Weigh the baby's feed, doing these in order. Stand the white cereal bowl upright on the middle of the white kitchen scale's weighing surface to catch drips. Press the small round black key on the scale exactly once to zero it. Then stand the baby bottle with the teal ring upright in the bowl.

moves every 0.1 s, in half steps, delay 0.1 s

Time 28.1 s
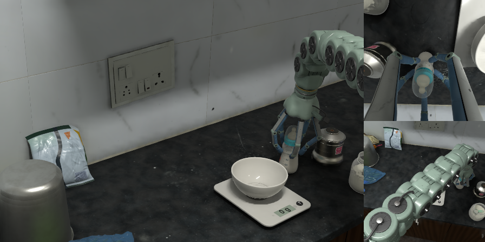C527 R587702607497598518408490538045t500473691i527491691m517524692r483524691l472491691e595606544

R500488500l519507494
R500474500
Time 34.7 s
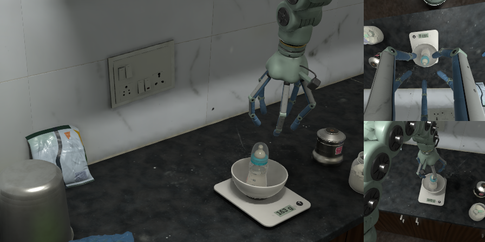C527 R562655558497598518408490538076t500456692i542486691m526536691r474536692l458487691e581543506

hold
hold
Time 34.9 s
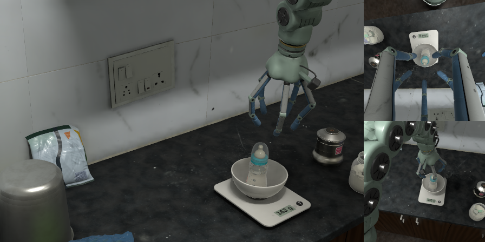C527 R562655558497598518408490538076t500456692i542486691m526536691r474536692l458487691e581543506

hold
hold
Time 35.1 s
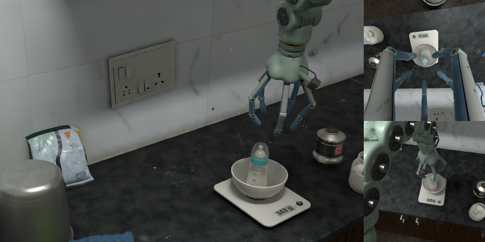C527 R562655558497598518408490538076t500456692i542486691m526536691r474536692l458487691e581543506

hold
hold
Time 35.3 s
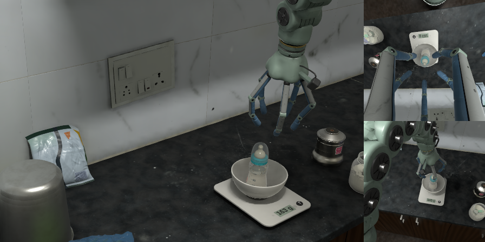C527 R562655558497598518408490538076t500456692i542486691m526536691r474536692l458487691e581543506

done
